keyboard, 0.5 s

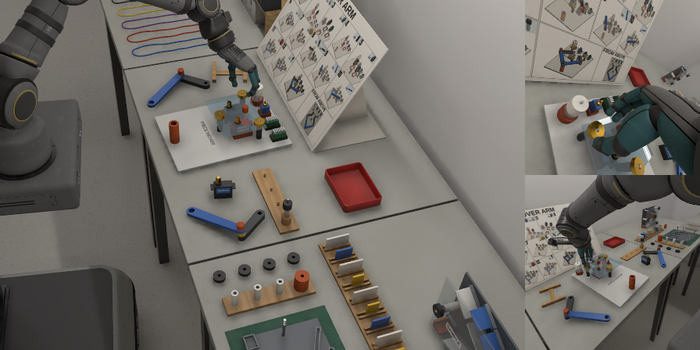R -8 1052 1351, 1 100 1, 82 0 -57, 35, tips 13 16 104, 18 63 105, 4 63 105. Camera 1134, 3 71 71, 100 -4 0

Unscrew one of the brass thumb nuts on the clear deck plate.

> f6
